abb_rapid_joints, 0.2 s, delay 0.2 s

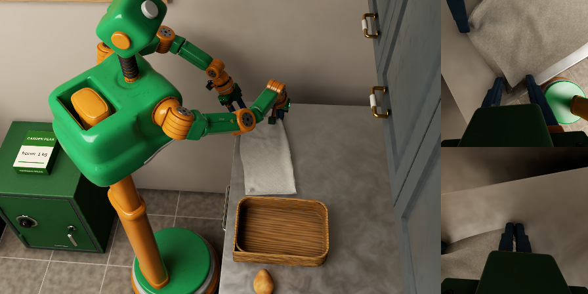R joints 55 13 -47 44 48 -66 -11, 515 -125 16, 29 17 -94, 49 -87 -1, 4. L joints 72 12 -107 73 83 -38 -8, 406 -47 15, 15 -44 -89, -95 -33 0, 36. Torso joints 918. Camera -345 -962 1394, 35 50 -79, 77 -63 -6
T_ROB_R: MoveAbsJ [54.9,13.2,-47.2,44.0,47.6,-66.2,-10.6], vmax, fine, tool0;
T_ROB_R: g_MoveTo 4.0;
T_ROB_L: MoveAbsJ [72.3,12.4,-106.8,72.8,82.6,-38.3,-8.2], vmax, fine, tool0;
T_ROB_L: g_MoveTo 36.1;
Set_torso [917.7];

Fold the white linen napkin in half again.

T_ROB_R: MoveAbsJ [54.4,12.7,-47.5,44.4,47.1,-66.0,-9.7], vmax, fine, tool0;
T_ROB_R: g_MoveTo 1.0;
T_ROB_L: MoveAbsJ [71.7,11.1,-106.5,70.5,83.4,-38.3,-9.5], vmax, fine, tool0;
T_ROB_L: g_MoveTo 20.8;
